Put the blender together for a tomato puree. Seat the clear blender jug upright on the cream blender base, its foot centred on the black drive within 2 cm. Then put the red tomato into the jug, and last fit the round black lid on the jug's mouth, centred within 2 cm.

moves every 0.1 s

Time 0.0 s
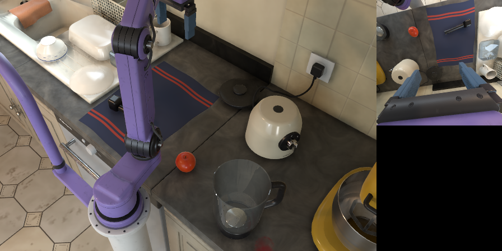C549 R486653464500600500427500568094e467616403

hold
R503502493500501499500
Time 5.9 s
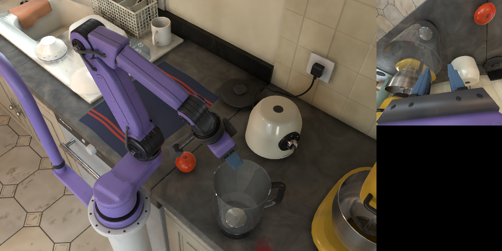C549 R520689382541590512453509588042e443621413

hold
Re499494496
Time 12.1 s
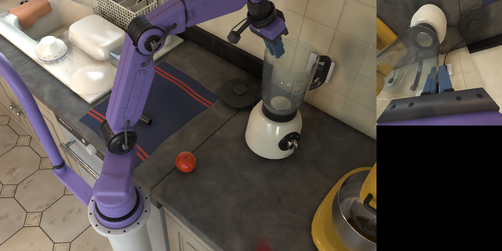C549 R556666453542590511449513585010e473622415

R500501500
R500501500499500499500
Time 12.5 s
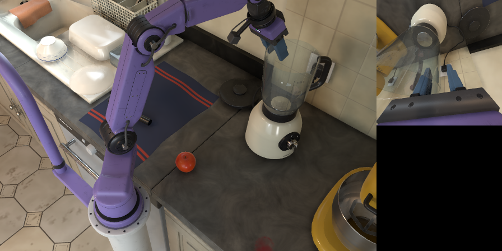C549 R556666453543590511449514585038e472622416

hold
R494488499
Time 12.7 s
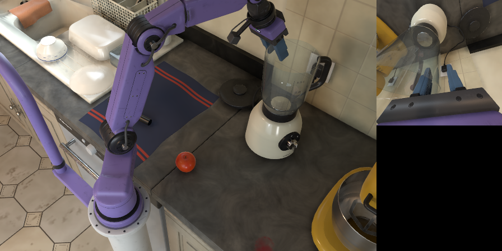C549 R556666453543590511449514585038e472622416

R488475497
R482468494
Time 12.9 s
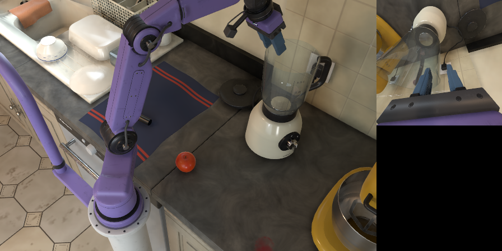C549 R553659452543590511449514585038e471621415

R476467490
R468477480
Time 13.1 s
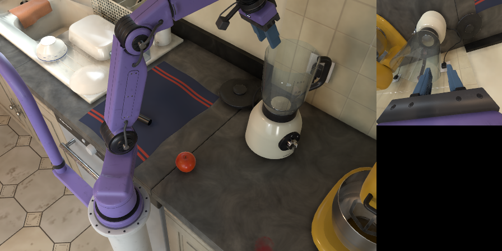C549 R547652449543590511449514585038e467619413

R461489471500500500515
R458497468
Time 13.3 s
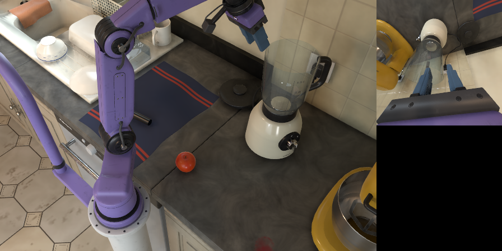C549 R538651442543589511449514585038e457617408

R457503467499499502500
R458514469499499504500
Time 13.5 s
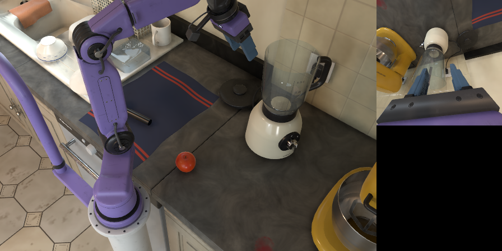C549 R528652435542590511448514584053e447616403

R460526472498499506515
R465537477497498509500
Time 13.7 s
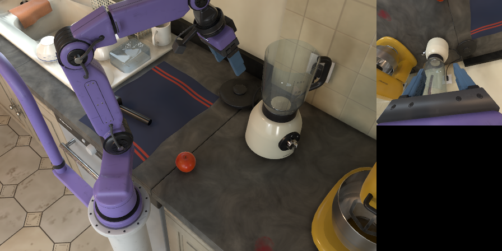C549 R520659429537592510447513584068e438617399

R470544481496498511500
R472548484496498511500
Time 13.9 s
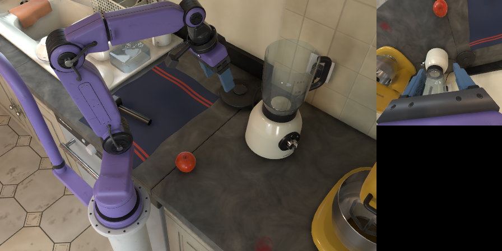C549 R513669426530595508444510583068e434617398

R473549485496498511515
R474548485496498512500
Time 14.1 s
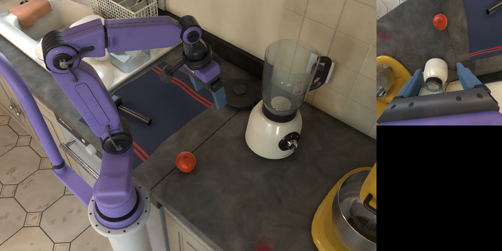C549 R507680422521597506442508581083e432618398

R474548485496498512511
R475547486497498510500e502497506
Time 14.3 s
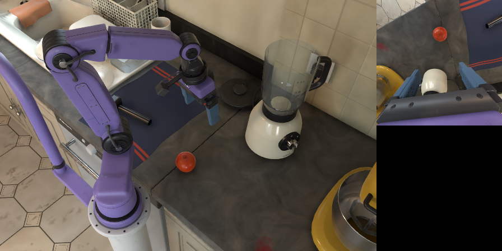C549 R502691419513599504440505580094e432618398

R476546487497498509500
R478546488497498508500
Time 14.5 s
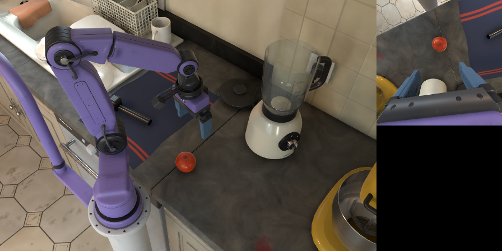C549 R497701417506600502439502579094e433617400

R481545490498498507500
R484544493499499505500
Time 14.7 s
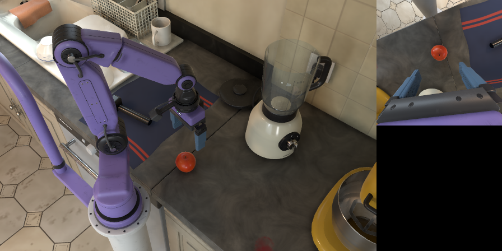C549 R493711415501600501438500578094e436616401

R488542495
R492534497499500501500
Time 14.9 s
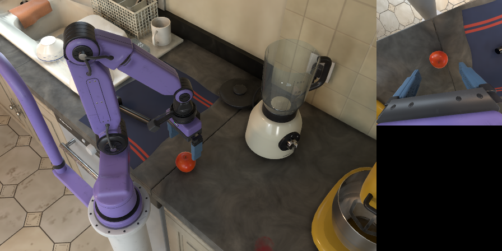C549 R490720414500600500438500578094e441616402

R495525498
R497513499
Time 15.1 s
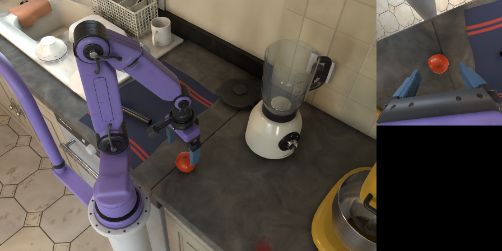C549 R489725413500600500438500578094e446616403

hold
R500500500
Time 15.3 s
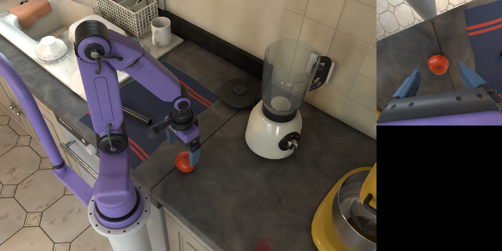C549 R489725413500600500438500578094e447616403

hold
R501501500
R504507501
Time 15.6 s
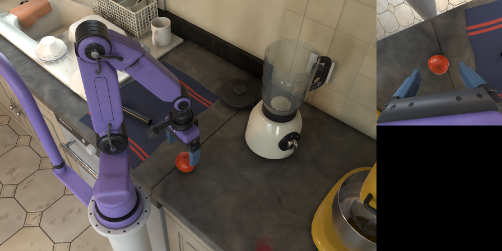C549 R489725413500600500438500578094e447616404

R507514502
R505518501
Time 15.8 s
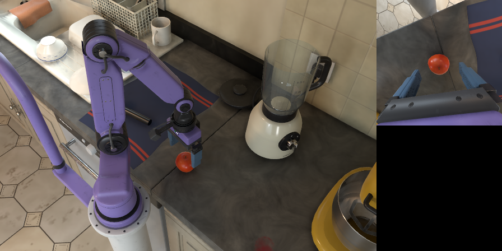C549 R491728414500600500438500578094e452617405

R502518500500500500487
R500518500
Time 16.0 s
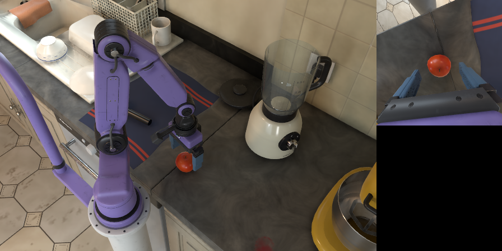C549 R491732414500600500438500578094e457618406

R500518500
R500517500
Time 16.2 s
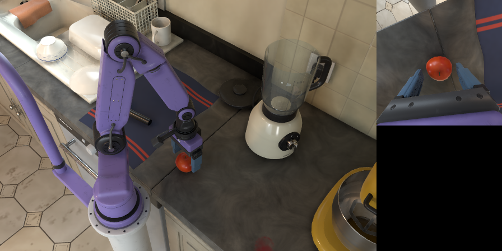C549 R491736414500600500438500578081e462619407

R500515500
R499509500
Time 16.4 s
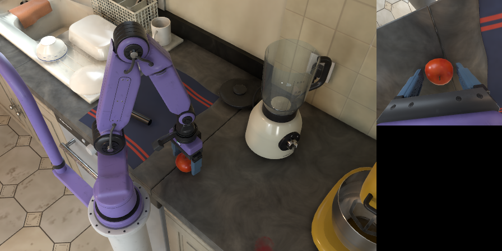C549 R491740414500600500438500578081e466621408

hold
hold
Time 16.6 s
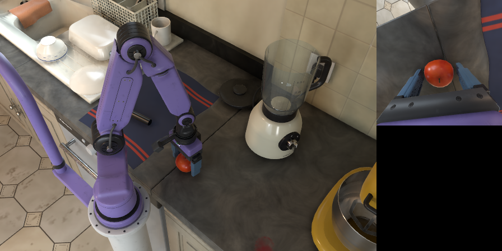C549 R491741414500600500438500578081e467621408

hold
R500500500500500500478
hold
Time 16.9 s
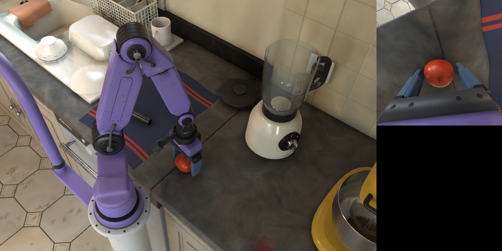C549 R491741414500600500438500578081e467621408

hold
hold
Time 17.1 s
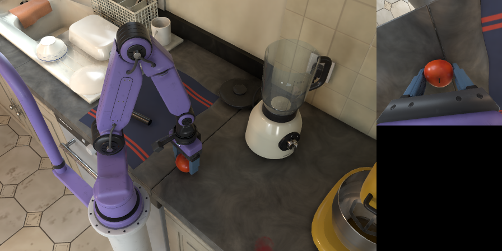C549 R491741414500600500438500578064e467621408

hold
hold
R502487501500500500492
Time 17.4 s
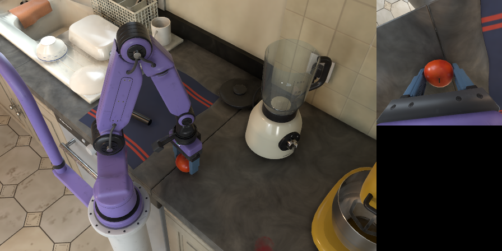C549 R491741414500600500438500578064e467621408

R503473501
R505462502
